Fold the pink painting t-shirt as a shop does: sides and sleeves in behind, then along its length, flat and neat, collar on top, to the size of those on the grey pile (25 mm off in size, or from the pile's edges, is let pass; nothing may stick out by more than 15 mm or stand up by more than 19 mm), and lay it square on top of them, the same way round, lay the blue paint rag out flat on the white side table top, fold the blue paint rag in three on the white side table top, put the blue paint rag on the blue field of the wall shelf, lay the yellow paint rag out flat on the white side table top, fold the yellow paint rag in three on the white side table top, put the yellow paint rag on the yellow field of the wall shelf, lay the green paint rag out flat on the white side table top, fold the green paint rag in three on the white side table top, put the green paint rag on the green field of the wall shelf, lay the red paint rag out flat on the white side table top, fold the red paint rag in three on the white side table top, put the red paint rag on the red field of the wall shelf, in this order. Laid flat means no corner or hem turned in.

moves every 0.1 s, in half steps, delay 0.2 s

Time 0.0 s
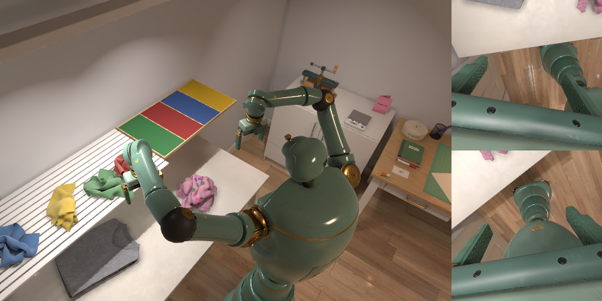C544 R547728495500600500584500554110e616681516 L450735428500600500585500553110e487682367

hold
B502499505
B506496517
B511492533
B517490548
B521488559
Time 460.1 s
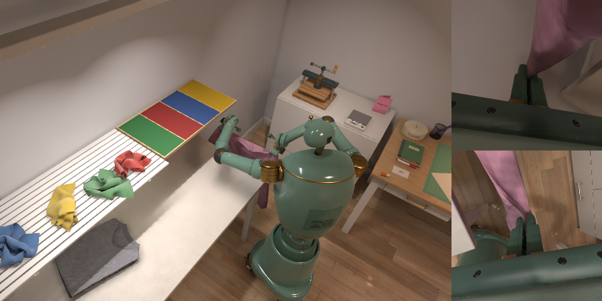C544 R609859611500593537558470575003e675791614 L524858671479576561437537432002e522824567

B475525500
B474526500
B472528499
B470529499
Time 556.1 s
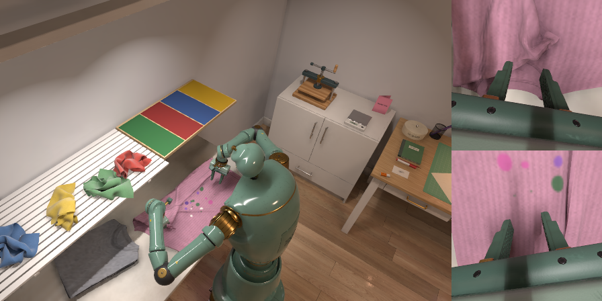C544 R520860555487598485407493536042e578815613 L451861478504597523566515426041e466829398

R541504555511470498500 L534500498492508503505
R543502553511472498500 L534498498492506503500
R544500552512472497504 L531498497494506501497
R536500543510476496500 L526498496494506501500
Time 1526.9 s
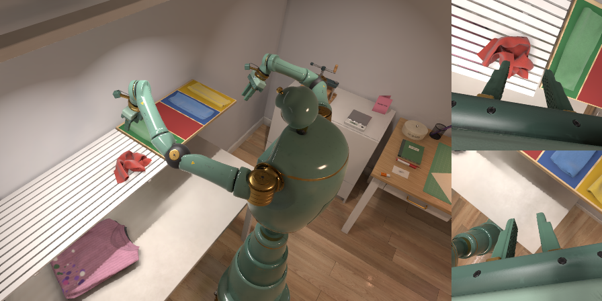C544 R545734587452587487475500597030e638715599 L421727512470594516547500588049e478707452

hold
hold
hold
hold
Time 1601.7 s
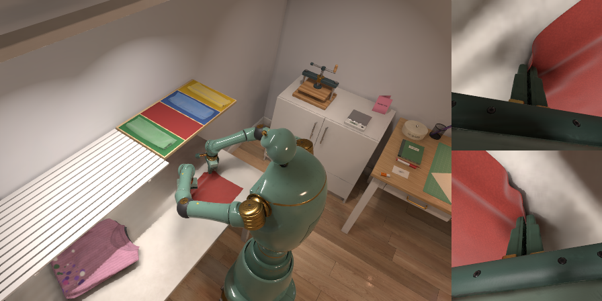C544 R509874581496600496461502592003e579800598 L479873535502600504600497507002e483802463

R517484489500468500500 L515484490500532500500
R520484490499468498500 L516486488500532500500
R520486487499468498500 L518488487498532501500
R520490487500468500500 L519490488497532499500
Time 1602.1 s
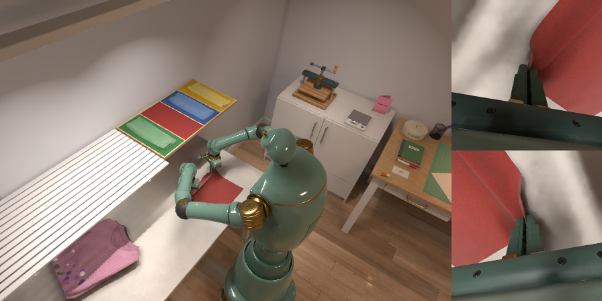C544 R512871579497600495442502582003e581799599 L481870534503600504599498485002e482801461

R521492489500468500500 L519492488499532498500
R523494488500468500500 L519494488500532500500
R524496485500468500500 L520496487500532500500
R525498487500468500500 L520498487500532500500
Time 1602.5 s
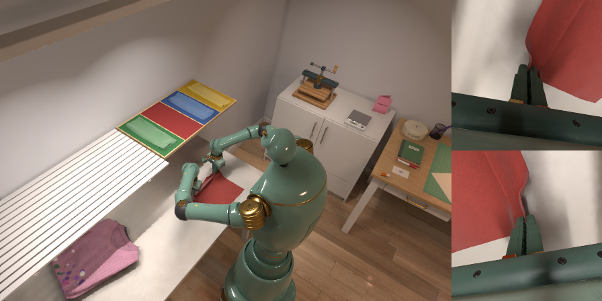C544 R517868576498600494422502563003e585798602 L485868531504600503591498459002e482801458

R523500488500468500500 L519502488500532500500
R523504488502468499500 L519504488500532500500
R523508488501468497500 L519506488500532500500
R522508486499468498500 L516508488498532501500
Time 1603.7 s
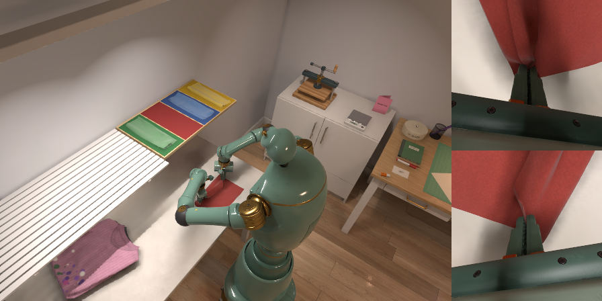C544 R529874569502600494400502498003e591803603 L496873525505600499543497410002e483805455

hold
hold
R501498502
hold
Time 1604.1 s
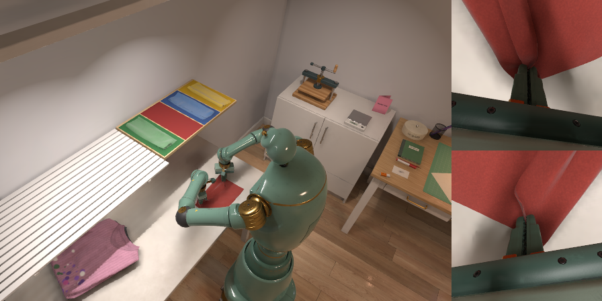C544 R530876568503600495401503486003e591804603 L497875524505600499533498406002e483807454

hold
hold
R499482498500514500500 L496484500498486501500
R499466498500530500500 L492468503498470501500
R495462503500536500500 L488464507500464500500
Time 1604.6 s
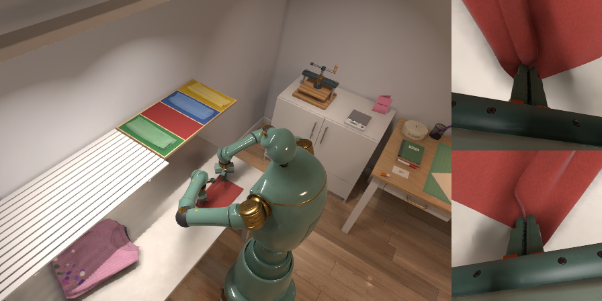C544 R530875568503600495401503488003e591804603 L497875524505600499534497406002e483807454

R490470506500536500500 L486472508500464500500
R483476511500536500500 L483476511500464500500
R481480512500536500500 L481478512500464500500
R480482513500536500500 L480482513500464500500
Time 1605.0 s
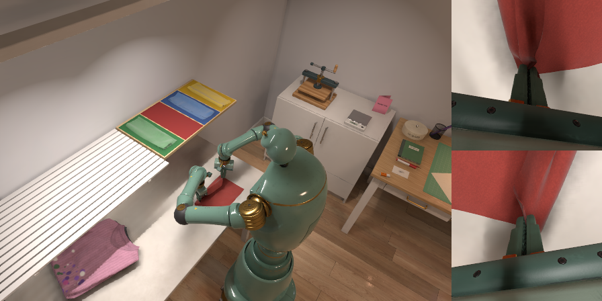C544 R528868569501600494402502518003e590799605 L493867526505600500561498421002e481802455

R479486515500536500500 L478486514500464500500
R477490517500534500500 L476490515500464500500
R476494518500536500500 L476494518498464501500
R475498516500536500500 L476498518498464501500
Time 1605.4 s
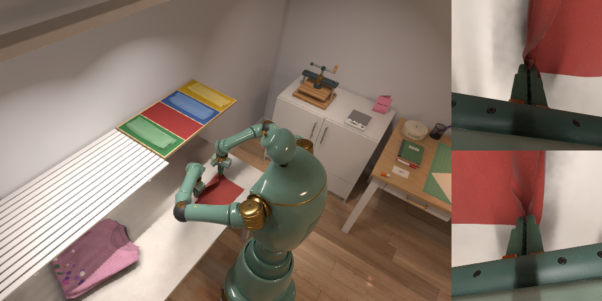C544 R523865572500600493409503541003e589797604 L489864529505600502578497437002e481800457

R475502516501536502500 L475502516501464502500
R475506516501536502500 L473506514501464502500
R476510515500536500500 L473510514501466502500
R476514515500536500500 L473514514501466502500
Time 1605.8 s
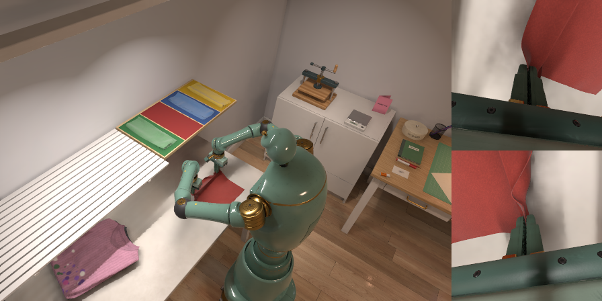C544 R517865576498600494426502567003e585796603 L483865533504600502593497465002e481799460

R479518515500534500500 L477518512500464500500
R481520512501532502500 L480520510500466500500
R483520511501532502500 L484522508501468502500
R487520510500530500500 L488522507501470502500
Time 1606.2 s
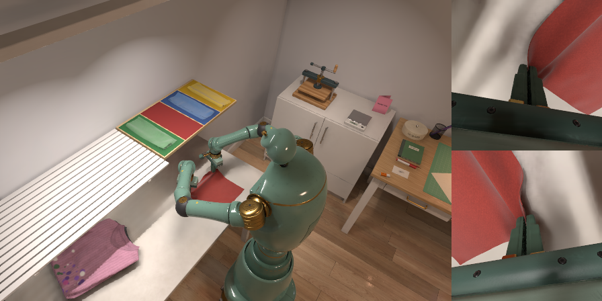C544 R513869579497600494443503582003e583798601 L478868536503600503599497487002e482799463

R490520506500528500500 L490520506500472500500
R495512503501516502500 L496512505500484500500
hold
R502498499500500500500
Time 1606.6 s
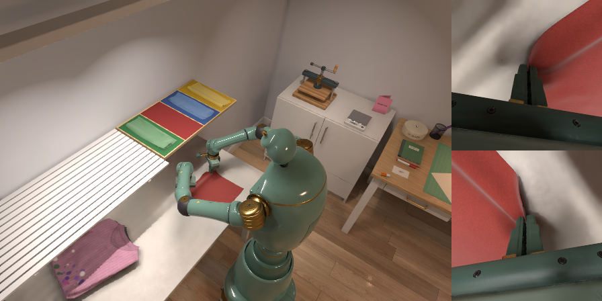C544 R510873581495600495463502593003e581800599 L475873537502600503600498509002e484802466

hold
hold
R506488494500488500500 L507486496501512502500
R513478490501474497500 L512472493503526501500
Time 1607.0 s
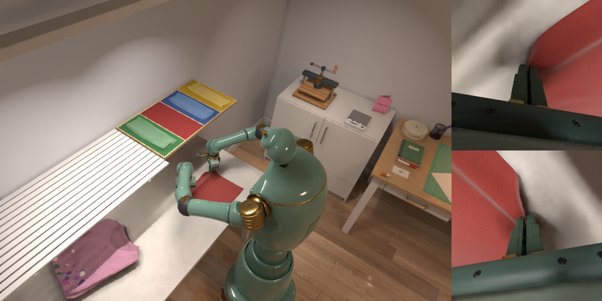C544 R510873581495600495463503593003e581800599 L476873537502600504600498509002e484802466

R515476490501470497500e504482510 L515470490502530499500
R516476488499470498500 L515474490500530500500
R517478489500470500500 L517476489498532501500
R519480488500468500500 L521478489499532498500
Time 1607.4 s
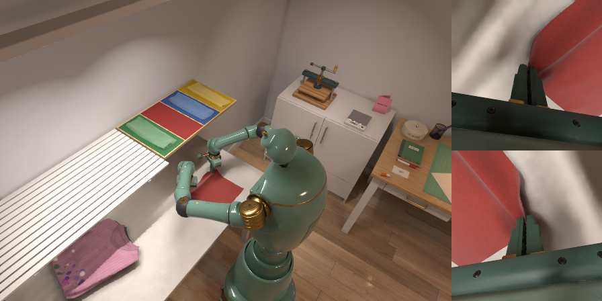C544 R512869579497600495447503585003e581798600 L478868536502600505600498491002e483800463

R520482487500468500500 L522484486499530498500e494488490
R522484486500468500500 L522486486500532500500
R524488485499468498500 L524490485500532500500
R523492483499470498500 L525494484500530500500
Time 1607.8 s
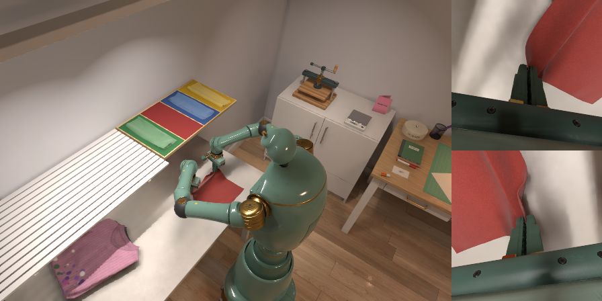C544 R517865576498600494426502567003e585795603 L483864533503600504593498464002e481797460

R524496482500470500500 L524496482500532500500
R527498483500470500500 L525500484498532501500
R525502484500468500500 L527504486497530499500
R524506485499468498500 L524508485499530498500
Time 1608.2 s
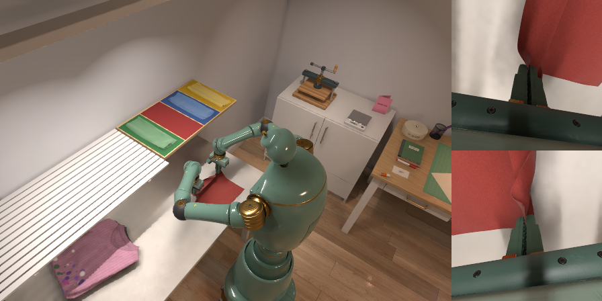C544 R522864573500600494412503548003e588796604 L488863530503600503582499443002e480798457

R522510486499470498500 L521510485500530500500
R520512487500472500500 L519510486500530500500
R514508492500482500500 L514506492500518500500
hold
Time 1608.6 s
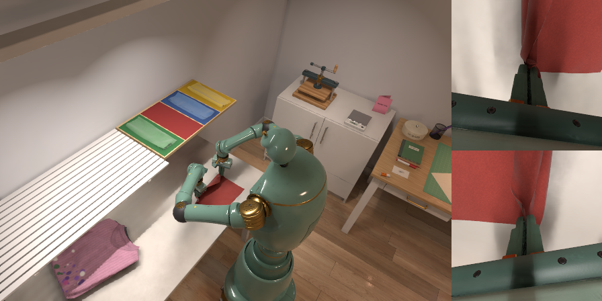C544 R526866570501600493404503529003e589797605 L492865527504600502569498428002e480799456

hold
hold
hold
R501498502504500502500 L500494500503498505500
R499496503507500507500 L499490498508496509500
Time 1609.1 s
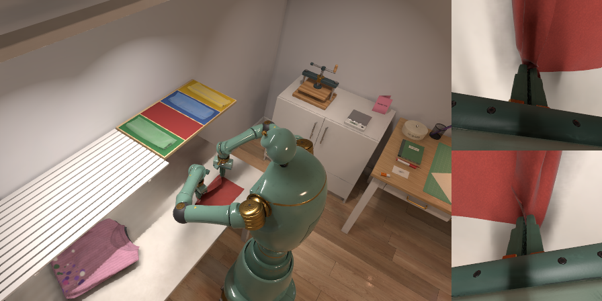C544 R527866569502600493403503524003e590798605 L493866526504600501566498425002e480800455

R500494500508500514500 L499486498512494516500
R500492500511500517500 L499482498515490521500
R499492503513500518500 L499480498518488522500
R499492503513500518500 L499480498518488522500
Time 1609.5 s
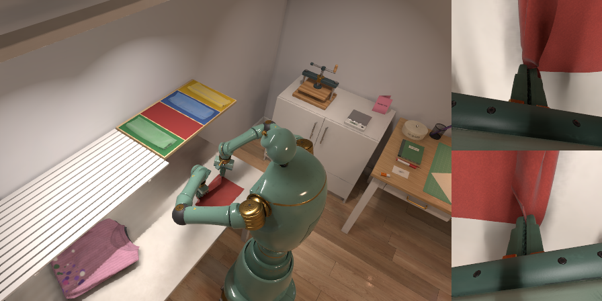C544 R527865570493600500403493524003e592798606 L493863526493599510569512428002e480799451

R501494502513500518500 L501482497518490522500
R501496502513500518500 L500484496518492522500
R503496501514498519500 L502488496519492523500
R503494501514500519500 L502490496519492523500
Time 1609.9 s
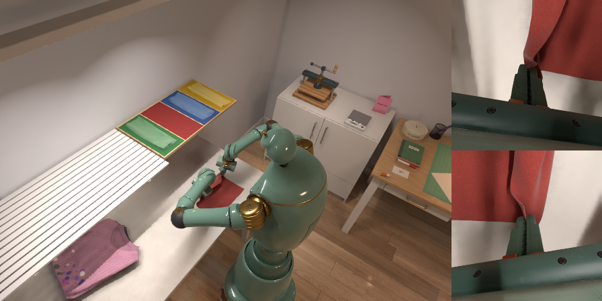C544 R527864570481598508405480523003e595798607 L493859526478595521571531436002e479799448

R503494501514500519500 L504492495519494523500
R503494501514500519500 L504492495519494523500
R503494501512500516500 L502494496514496519500
R502496499509500511500 L501496497510498513500
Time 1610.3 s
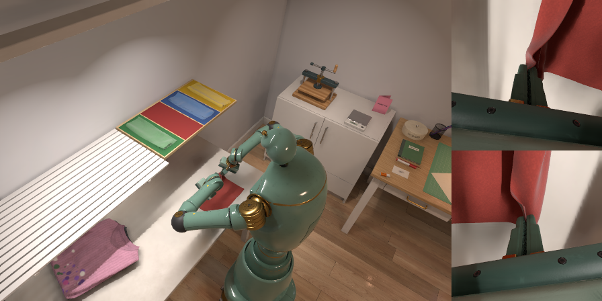C544 R527863570467593518409464519003e598800607 L494857525461586533567551446002e480802445

R502498499506500506500 L501498497506498506500
hold
hold
hold
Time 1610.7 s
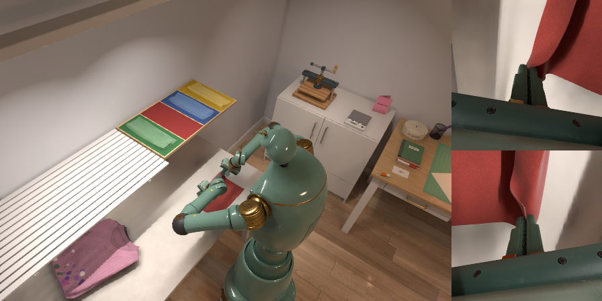C544 R527862570460589523412456517003e600802607 L494857525454580539563560451002e481805443

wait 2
L500500500502500496500
L498500501504502491500
L498500501507504481500
L500500500511504476500
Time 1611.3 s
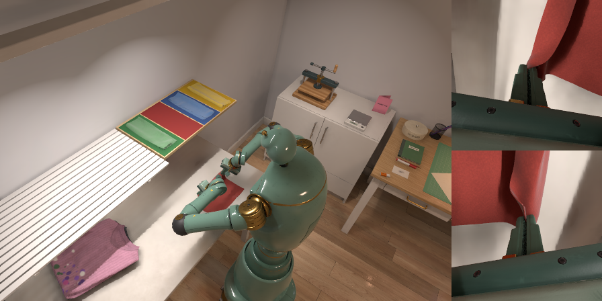C544 R527862570461589523412456517003e600802607 L494857525456581539565559452002e481805443

L500500500512504474500
L498500501514504473500
L499500503514506473500
L499500503514506473500
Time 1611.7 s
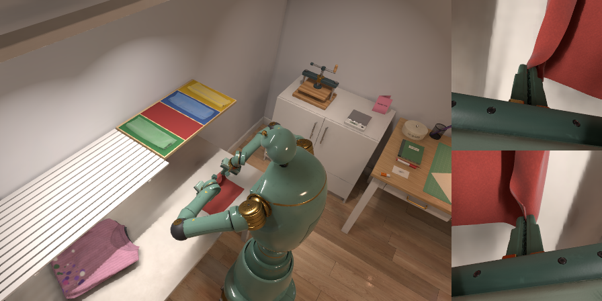C544 R527862570461589523412456517003e600802607 L494857525474584548574549454002e480802433

L501500502514504473500
L501498502514504473500
L501498502513506471500
L501498502514506473500
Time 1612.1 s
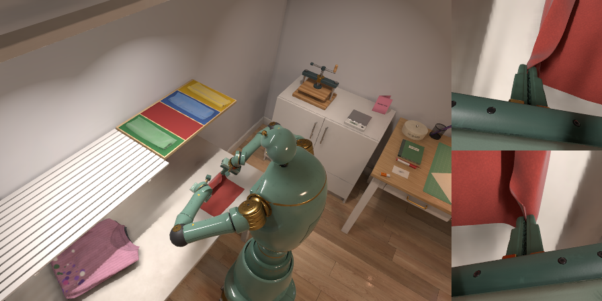C544 R527862570461589523412457517003e600802607 L493858526490583555580539455002e480801428

L501498502514504473500
L500498500512504474500
L498496501511504479500
L497496502508502486500
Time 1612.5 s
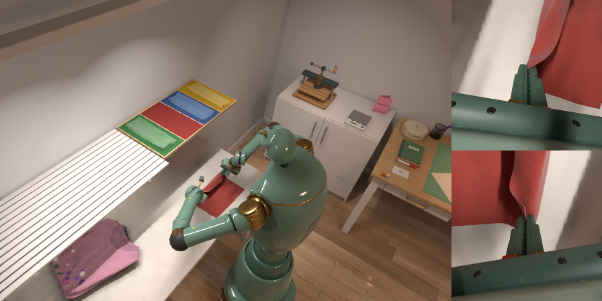C544 R527862570461589523412457517003e600802607 L493858526511576564586525455002e481800421

hold
hold
hold
hold
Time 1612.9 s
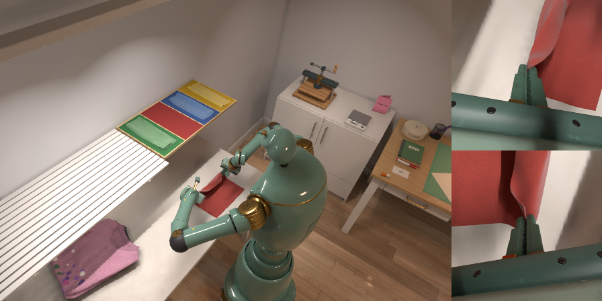C544 R527862570461589523412457517003e600802607 L493857526516573566587521455002e481799420

R499500503495502503500 L500500500501502502500
R498502504490504506500 L498502501503502505500
R498502504482504509500 L495504503504504510500
R495502503474506511500 L493506504503506512500
R493502504471508514500 L493508504504506514500
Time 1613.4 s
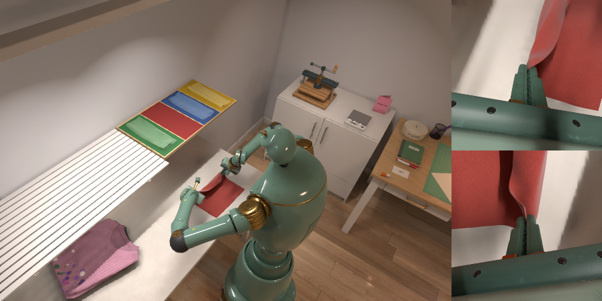C544 R527863571458589517414455522003e603802608 L492858527515573567585525454002e481800420

R493502507473508514500 L492508505505506516500
R493500507473508514500 L492506505507508515500
R493500504472506512500 L492506505506508513500
R495502503472506512500 L493508504504506514500
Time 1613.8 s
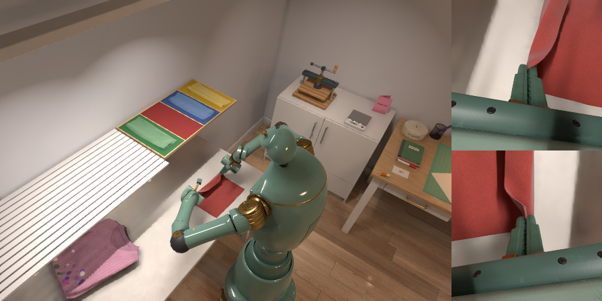C544 R525863572451587503419453536003e610803610 L491859528511572569580535451002e482801421

R496502505473508514500 L495508503505506516500
R499504503482504516500 L498510501506504517500
R500506500488500519500 L502514499505500520500
R503510498497498521500 L508518497507496522500
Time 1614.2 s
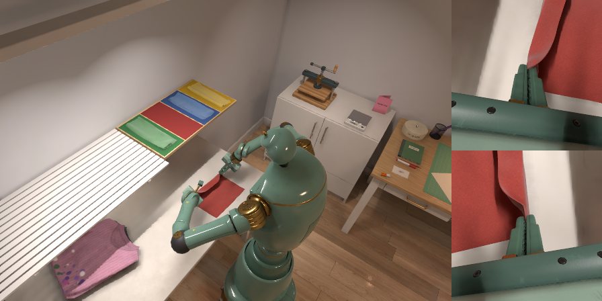C544 R524864573442581489426454549003e618803610 L489861529507570571573545449002e482803421

R507514496502496522500 L511518495508494524500
R508512495503496517500 L508514495507496522500
R507508496503498512500 L507510496505496516500
hold
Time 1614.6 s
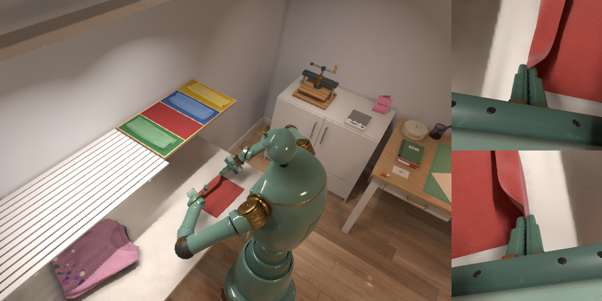C544 R525867572431571486432444548003e625807609 L491865528494567574566558453002e486810419

hold
L502500499
hold
hold
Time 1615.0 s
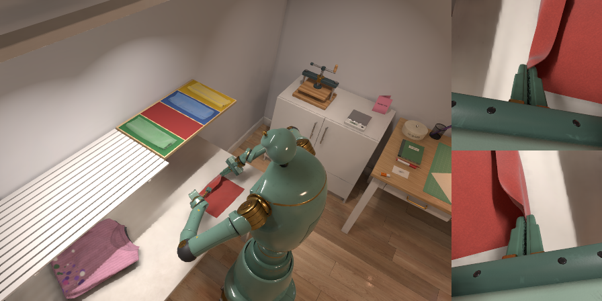C544 R525868572429569487434441547003e627809608 L491866528489565575564562455002e489814417

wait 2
R503500498501500502500 L502500496499500503500
R507502496502500503500 L507502493500500504500
R513504494503500505500 L516506488500500504500
R516506492504500507500 L519508486501500506500
R518508491503500505500 L521508485
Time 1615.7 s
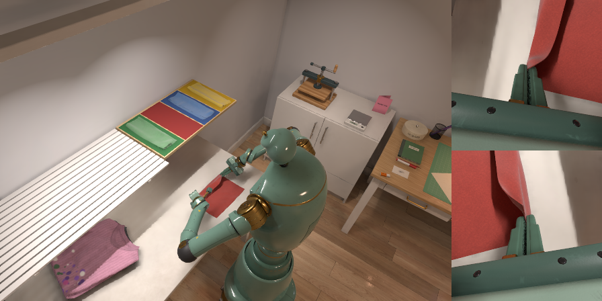C544 R526868571428568487435440547003e628809608 L492867527489565575563563454002e489814417

R516510492502500503500 L519510486502498503500
R515512493 L518514487
R515512493 L519516488
R514510496 L514514492
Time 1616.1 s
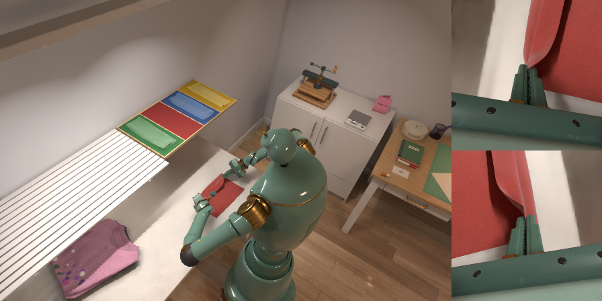C544 R530870570426566489437437545003e633812606 L497869524486564575561566456002e493818413

R510508496 L508508495
R505504497 L504504495
hold
L500500500
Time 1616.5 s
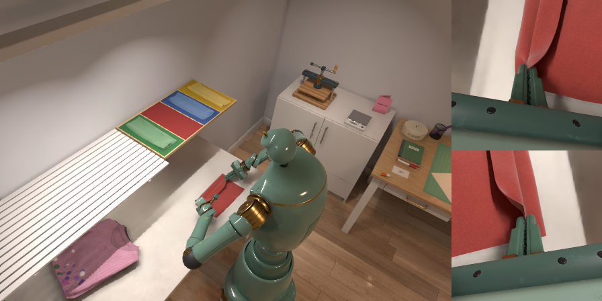C544 R532872569426566489437437545003e635813605 L499872522486564576561566456002e495819412

L500500500498500501500
hold
hold
L489496505e490490506
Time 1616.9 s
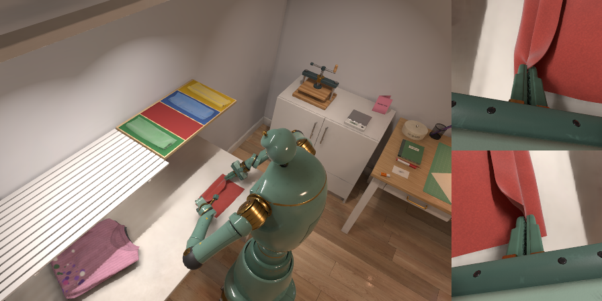C544 R532872569426566489437437545003e635813605 L499872522486564575561566455002e495819412

R499502498 L479494511
R499504498 L478498514
R500504500502500499514 L481500512500500500514
R503500501503500501511 L489498505500500500511
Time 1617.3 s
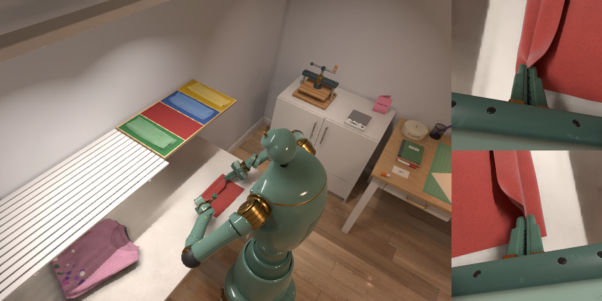C544 R532873568426566489437437545003e634813605 L496871523486564575561566455002e493818414

R508496502 L499496494
R520496502 L504498481
R530498503 L506500472
R535498504 L508498464
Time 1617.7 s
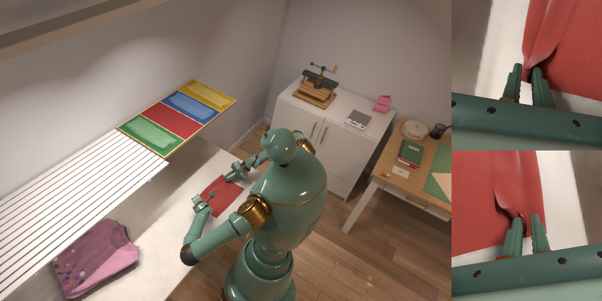C544 R533873569426566489437436544014e635813605 L494871524486565575561566455016e492817414

R539498506 L509496461
R542490507500500500505 L507490458
R536484506499500498497 L505484462499500498497
R519484504499502487500 L503486479488498496500
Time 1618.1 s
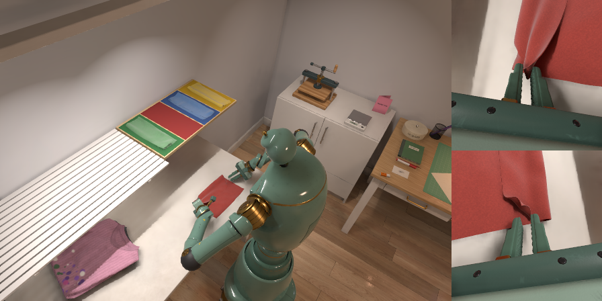C544 R540872570426566490437436544014e642810605 L496871517486565575561566455013e494815407

R499488503499504475500 L499490498476494491500
R491490501500506469500 L497490507472494489500
R491490501502506468500 L499490506469494489500
R493488500500506469500 L500488504469494489500
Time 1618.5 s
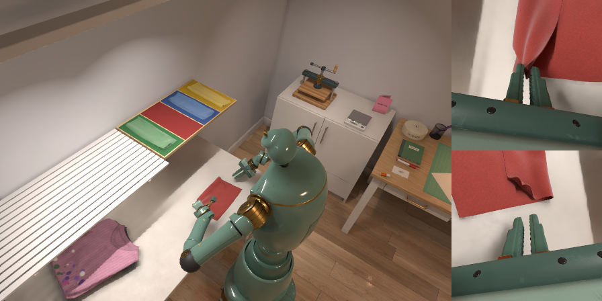C544 R544869571434574491431445546011e640805608 L496868512487573567565557450010e490809408

R493488500499506468500 L499490506468494490500
R492490503502506468500e438490510 L499490506468494490500
R492490503502506468500 L500488507470492490500
R493488500499506468500 L500488507470492490500
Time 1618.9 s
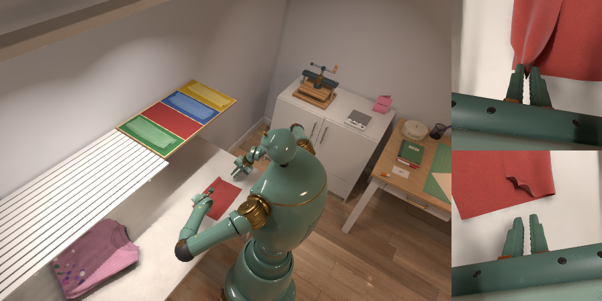C544 R543867571453588493422462550011e628803610 L496866513491587548571539442010e484807419

R493486500500508469500 L500488504469494489500
R492486503502508468500 L498488504469494489500
R493486500502506468500 L498488504469494489500
R493486500500506469500 L500486504470494490500
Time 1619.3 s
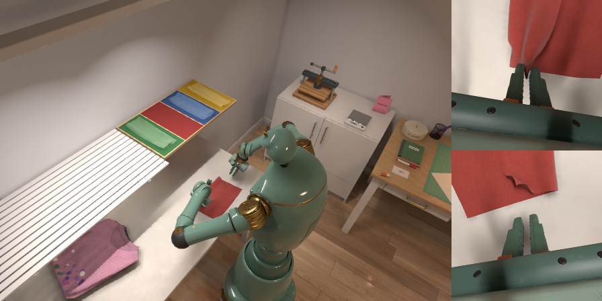C544 R542865571471596495418478554011e618801611 L496864514496596529576522439010e481804429

R493486500500506469500 L502486503471494492500
L501490502482496494500
R499496498501500494500
hold
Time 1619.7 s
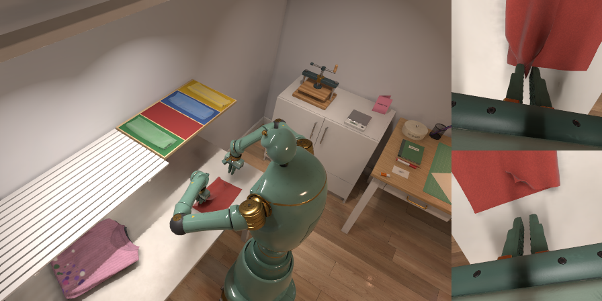C544 R540862572494600496418498557011e605797610 L496861515502600507580503440010e479799442

R502498499500500500500 L502500499500500500500
hold
L500500500500500500497
L502502499
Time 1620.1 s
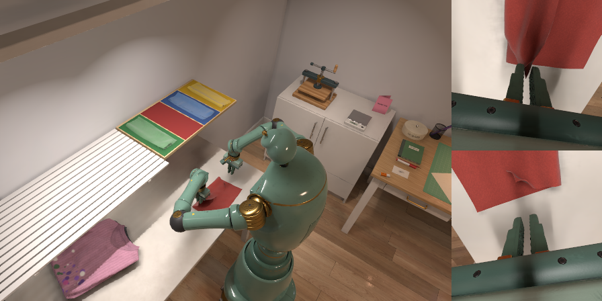C544 R540861571497600496418499557011e603797610 L496860515503600504581500441010e478798443

L503506501
R500500500 L503506501500500500495
L502504499
hold
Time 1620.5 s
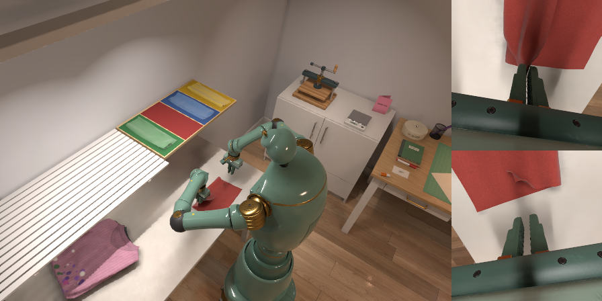C544 R540861571497600496418499557011e603797610 L496861516503600505581500441004e479799443

L501502497501500502500
L507510493511500507500
L514520489522502512500
L517526485526502515500
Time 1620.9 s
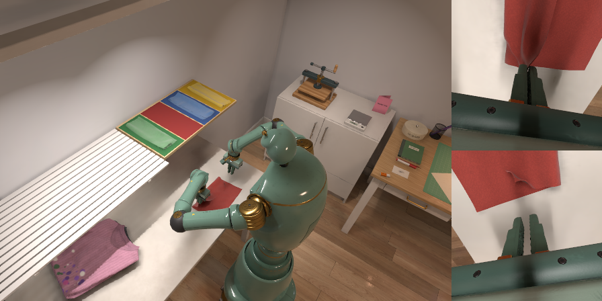C544 R540861572497600496418499557011e603797610 L496862515502600506581502441002e479800441

L517528485527502516500
L515530486527504516500
L511530488528504515500
L509528492528502515500
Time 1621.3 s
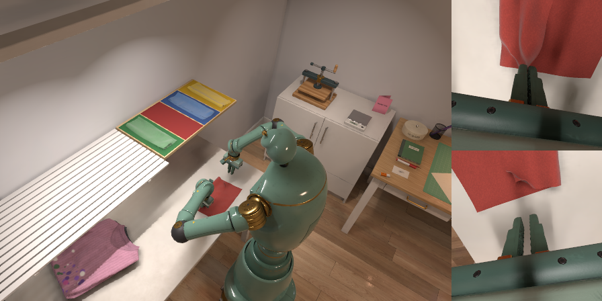C544 R540861571497600496418499557011e603797610 L499868513493597522579519441002e481805432

L507524496526502515500
L503514498515502509500
L501504497
hold
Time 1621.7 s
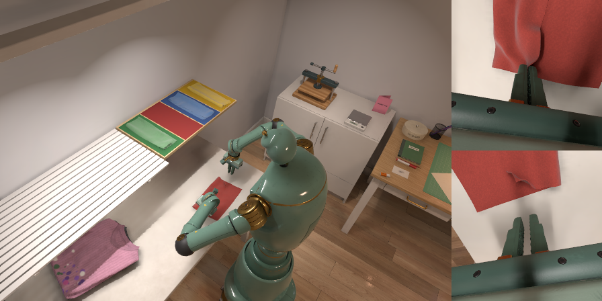C544 R540861571497600496418499557011e603797610 L501874511483590541574539445002e487812422

hold
hold
L501496497500500500515
L501494494500500500527
